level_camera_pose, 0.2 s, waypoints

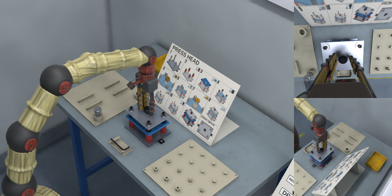R -16 1341 1492, 0 100 0, 64 0 -77, 46. Base. Camera 1470, -1 65 76, 100 1 0
R496835623500600500564500423046 B500500500

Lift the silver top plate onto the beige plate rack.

R496835623500600500564500423006
